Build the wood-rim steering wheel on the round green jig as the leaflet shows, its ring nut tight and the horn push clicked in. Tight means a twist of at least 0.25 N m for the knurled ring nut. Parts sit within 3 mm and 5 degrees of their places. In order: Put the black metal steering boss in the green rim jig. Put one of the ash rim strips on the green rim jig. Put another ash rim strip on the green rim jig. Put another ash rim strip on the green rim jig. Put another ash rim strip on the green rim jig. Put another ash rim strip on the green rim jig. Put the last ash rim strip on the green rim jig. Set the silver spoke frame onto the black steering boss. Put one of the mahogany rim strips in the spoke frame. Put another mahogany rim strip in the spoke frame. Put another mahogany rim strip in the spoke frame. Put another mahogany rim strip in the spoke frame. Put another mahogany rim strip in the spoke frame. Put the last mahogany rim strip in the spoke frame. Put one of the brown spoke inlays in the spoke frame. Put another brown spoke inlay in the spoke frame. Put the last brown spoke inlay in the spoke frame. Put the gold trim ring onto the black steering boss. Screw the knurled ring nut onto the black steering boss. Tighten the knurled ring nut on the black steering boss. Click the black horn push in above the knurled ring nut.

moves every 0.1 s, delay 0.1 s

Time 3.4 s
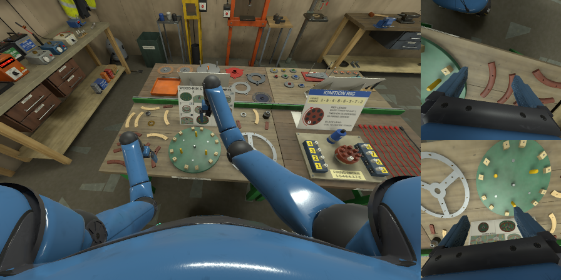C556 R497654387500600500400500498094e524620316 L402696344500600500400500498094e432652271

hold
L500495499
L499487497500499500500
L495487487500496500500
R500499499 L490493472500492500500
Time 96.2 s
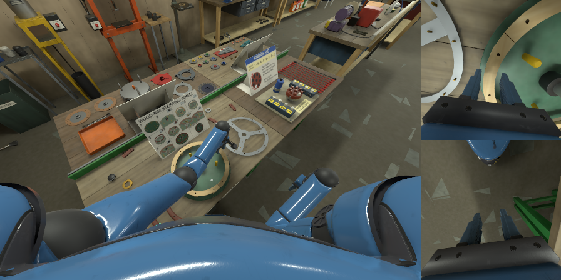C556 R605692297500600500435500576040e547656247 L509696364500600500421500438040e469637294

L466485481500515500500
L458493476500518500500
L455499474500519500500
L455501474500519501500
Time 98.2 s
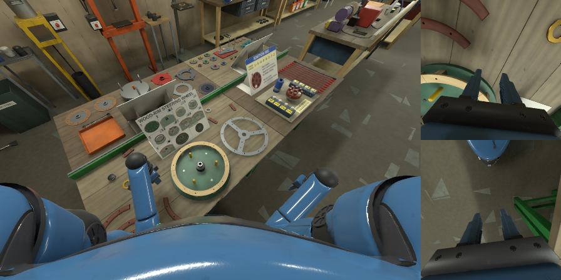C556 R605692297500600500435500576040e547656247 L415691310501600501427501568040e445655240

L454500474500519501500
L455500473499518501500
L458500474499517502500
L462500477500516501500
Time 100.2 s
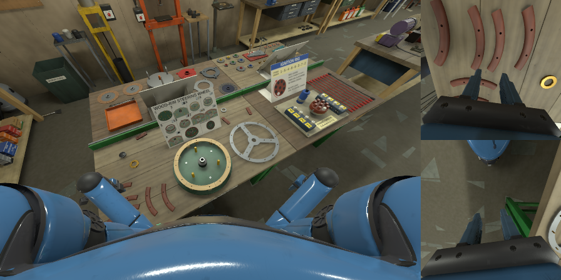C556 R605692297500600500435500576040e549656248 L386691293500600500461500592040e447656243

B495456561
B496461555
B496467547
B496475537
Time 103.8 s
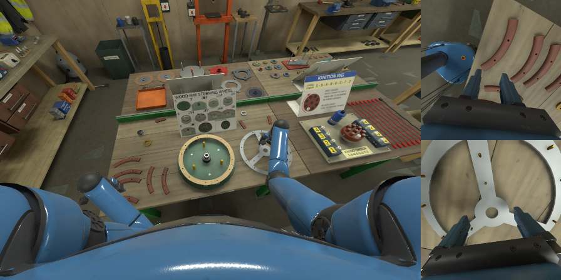C556 R589705370501600500435501576094e564642294 L386691293500600500461500592040e445656244

R497519498
R498521498
R500517499
R500512500
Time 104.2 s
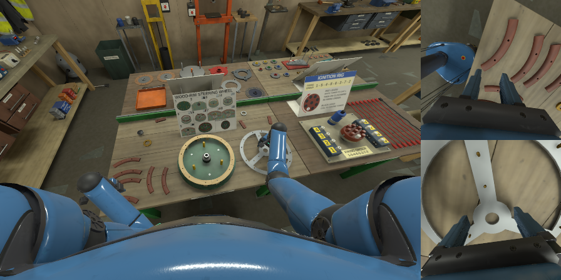C556 R588712370501600499435501576094e564642294 L386691293500600500461500592040e445656245

R500507500
hold
R500500500
R500500500501501500460
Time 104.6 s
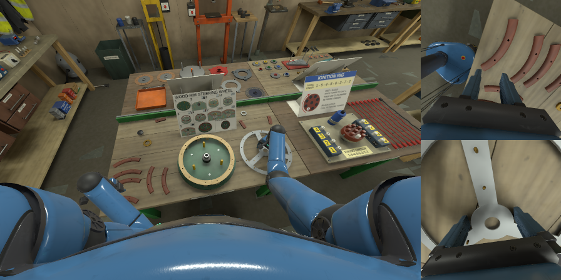C556 R588715370501600500435501576094e564642295 L386691293500600500461500592040e445656245

R500500500501501500460
R500499500500500500460
hold
R500500500500500500490
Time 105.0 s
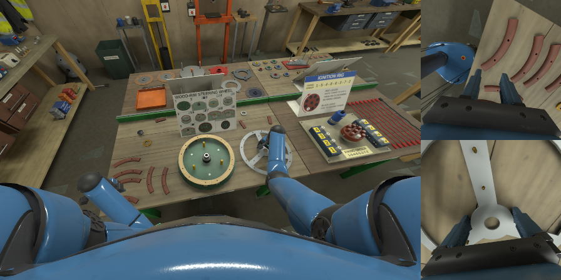C556 R588715370500600500435500576088e564642294 L386691293500600500461500592040e445656245

R500500500500500500490
R500498500500500500490
R500492499
R500483499
R499472499
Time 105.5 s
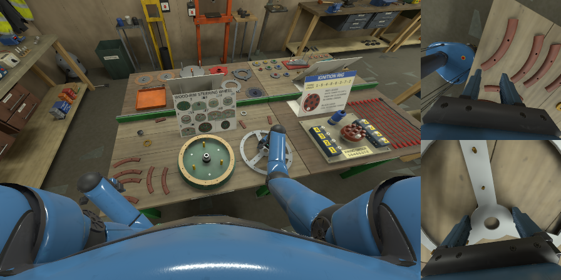C556 R588710369500600500435500576088e564643293 L385691292500600500461500592040e444656244

R498467498
R499478498
R500492499
R500498500
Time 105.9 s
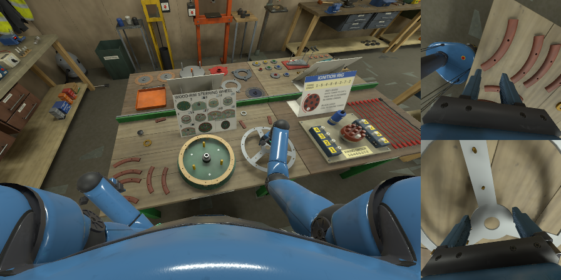C556 R588703369500600500435500576088e564643292 L386691293500600500461500592040e445656245

hold
hold
hold
R499497500
hold
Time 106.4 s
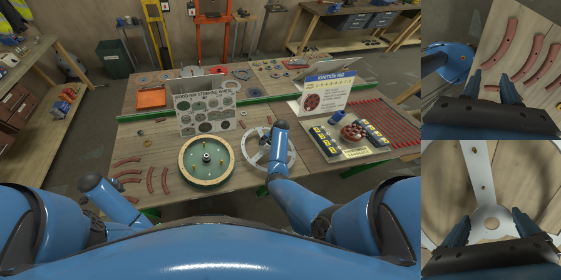C556 R588703369500600500435500576088e563643292 L385691292500600500461500592040e445656244

R499498500
hold
hold
hold
R498488499500497500500
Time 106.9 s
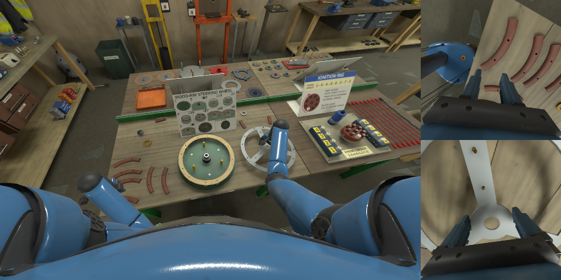C556 R588703369500600500435500576088e563643292 L385691292500600500461500592040e445656244

R494477498500493500500
R483474496500491500500
R471477494500489500500
R461483492500487500500
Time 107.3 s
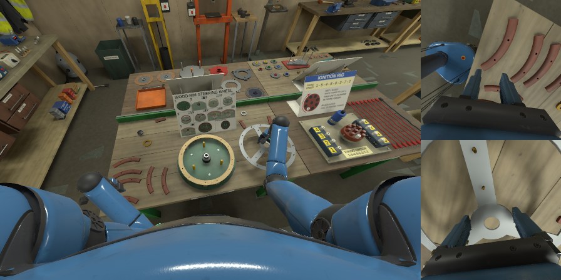C556 R580694367500600500425500566088e560645290 L385691292500600500461500592040e444656244

R455490491500486500500
R451496490500486500500
R449498490500486500500
R450498490500486500500
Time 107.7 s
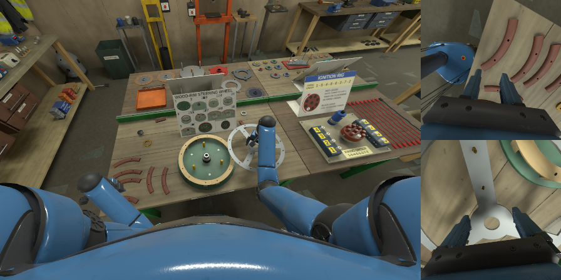C556 R559691363501600500412500548088e552648285 L386691292500600500461500592040e445656244

R452498489500486500500
R453499490500486500500
R453499492500486501500
R451499492500486501500
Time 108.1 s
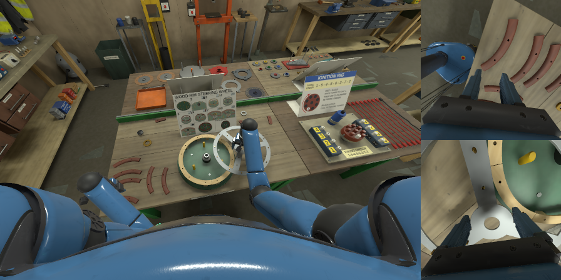C556 R537691359501600500404501528088e546650281 L386691293500600500461500592040e445656244

R449499491500486500500
R449499492500486500500
R450498493500486501500
R450498493500486501500
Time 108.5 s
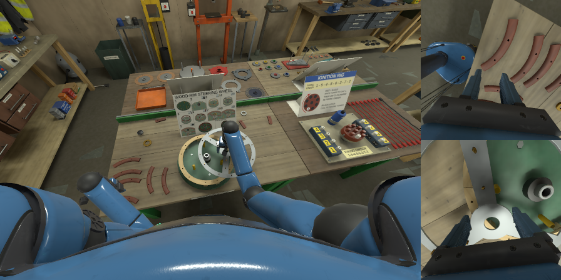C556 R512692355501600500400501503088e539649281 L386691293500600500461500592040e445656244

R450499492500486500500
R455500492500487500500
R462502492500489501500
R474505493500492501500
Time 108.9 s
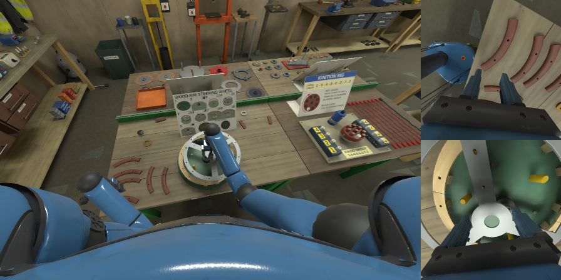C556 R493693352501600500401501484088e532647282 L386691292500600500461500592040e445656244

R485507496500496500500
R494504498500498500500
hold
hold
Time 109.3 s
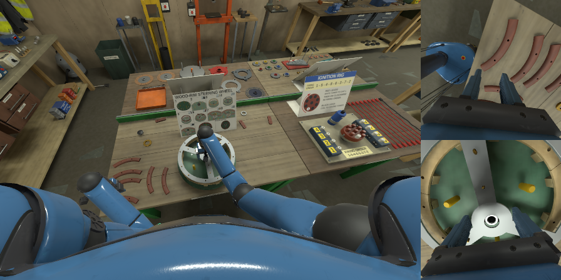C556 R490695351501600500402501481088e530647282 L386691292500600500461500592040e445656244

hold
hold
R499501500501501500500
R499503500
R500505499500501500500
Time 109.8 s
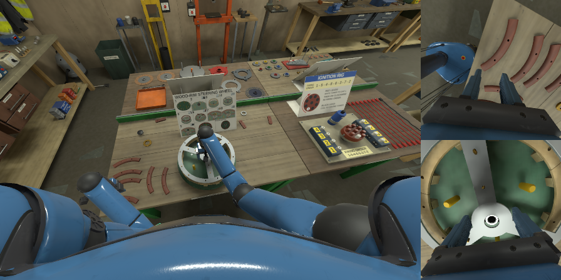C556 R490696351501600500402501482088e530647282 L386691293500600500461500592040e445656244

R501507499
R502507499
R501505500
R500504500
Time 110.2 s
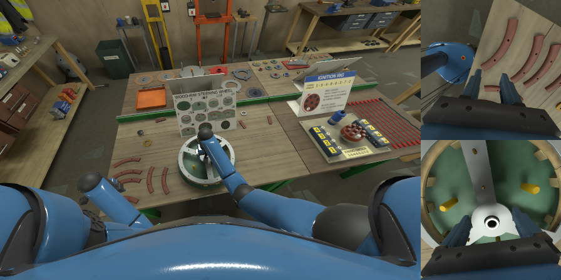C556 R491699351501600500402501483088e530647282 L386691292500600500461500592040e445656244

R500505499
R500505499
R500504500
R501502500
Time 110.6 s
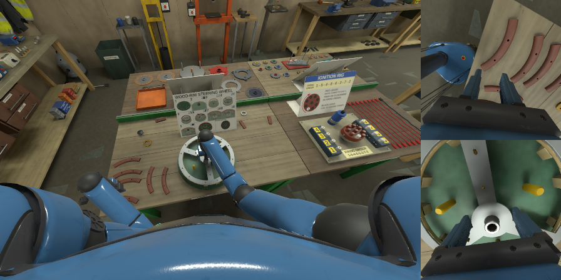C556 R490702351500600500402500483088e531647282 L386691293500600500461500592040e445656245

R501501500
R501500500
hold
hold
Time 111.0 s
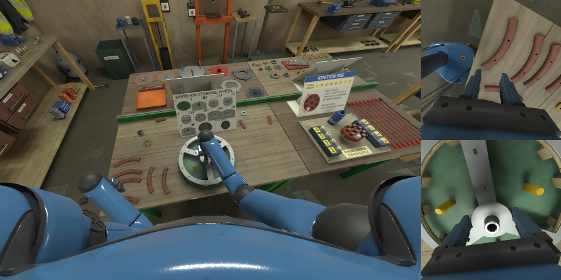C556 R491702351500600500402500483088e531647282 L386691293500600500461500592040e445656244

hold
R501502500500500500514
hold
hold
hold
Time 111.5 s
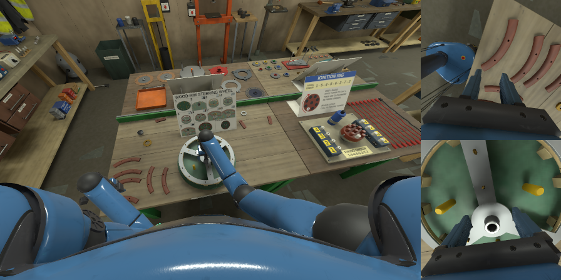C556 R491702351500600500402500483088e531647282 L386691293500600500461500592040e445656245

hold
hold
R500493499 L497500504500501500500
R500481498 L492500513500502500500
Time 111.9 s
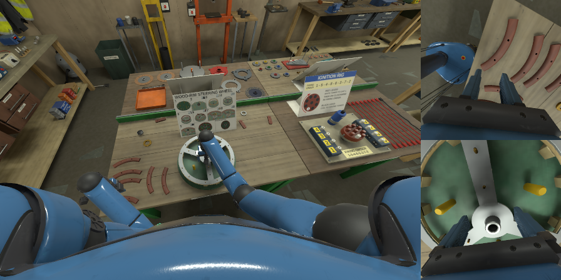C556 R491702351500600500402500483094e531647282 L385691293500600500461500592040e444656245

R508476495500502500500 L486501523500503500500
R522479490500504500500 L481501531500505500500
R534487485499506500500 L478503537500506500500
R543495480499508499500 L476506541500507500500
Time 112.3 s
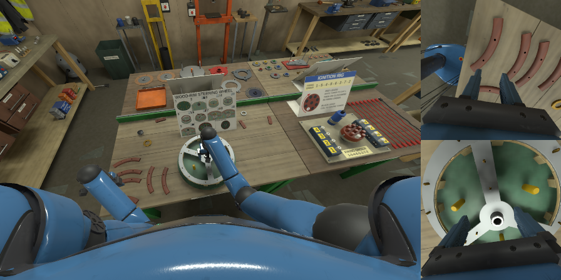C556 R498692348500600501401500487094e536650277 L379692304500600500467500594040e434655255

R547499477500509499500 L478512538501507500500
R547500477500509500500 L483519529501506500500
R546499478500509500500 L489522517501504501500
R545499478500509499500 L495521507501502501500
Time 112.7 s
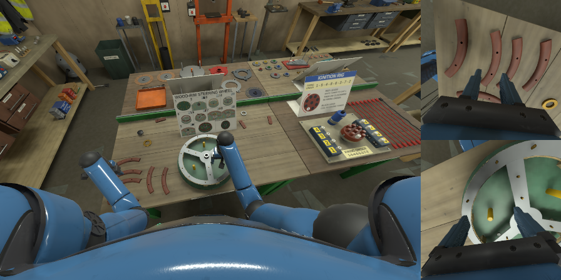C556 R518692338500600500400500500094e545654263 L370698319501600500476501597040e425652264

R545499478499509499500 L500515501
R546500478499509500500 L501506499
R546501477500509500500
R546501477500509499500 L500500499500501500500
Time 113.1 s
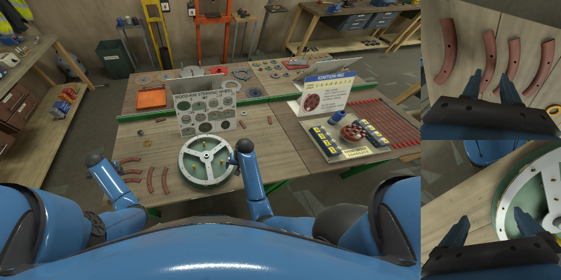C556 R538691328499600500401499514094e549656251 L369704320500600500477500597040e425653264

R546501478500509499500
R547500479500509499500
R548500478500509499500
R549500478499509499500
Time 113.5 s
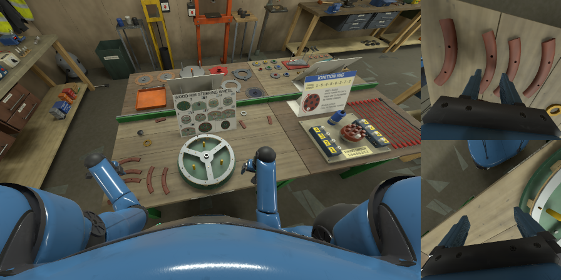C556 R558691319499600501404499528094e548655242 L369704320500600500478500598040e425653264

R548500478499509499500
R547501478500509499500
R547502478500508499500
R548502477499509499500
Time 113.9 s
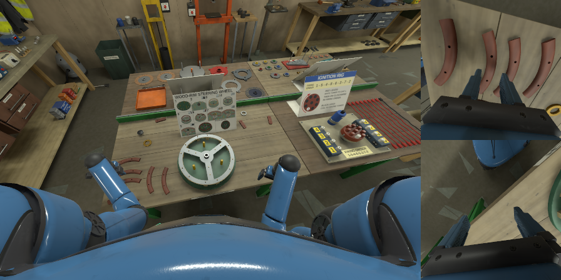C556 R582692308499600501409499542094e545655240 L369704320500600500478500598040e425653264

R546501478499509499500
R542499480500508499500
R535500483500506499500
R527501488499504499500
